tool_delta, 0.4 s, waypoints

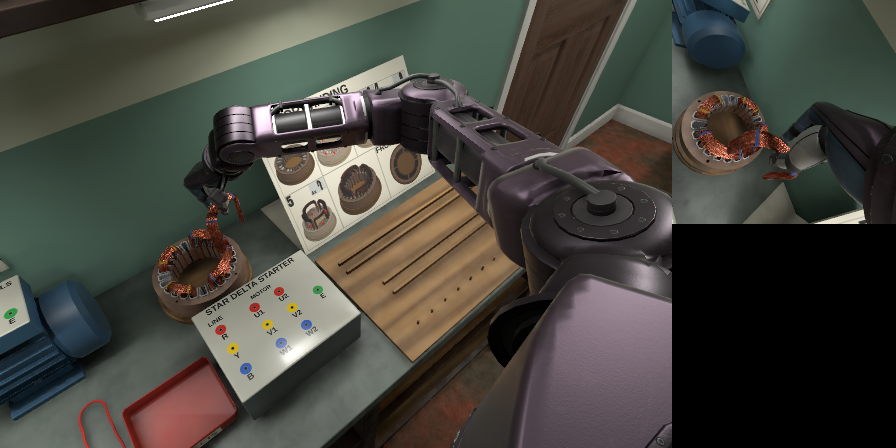R -233 480 483, 4 99 10, -94 0 35, 4, tips 12 25 105, 14 45 106, 6 37 58, -8 34 52, -18 34 47. Base. Camera 674, -3 74 67, 100 4 0

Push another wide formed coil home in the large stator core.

R555613515501499493497t501509498i501497498m500500500r500500500l500500500 B500500500
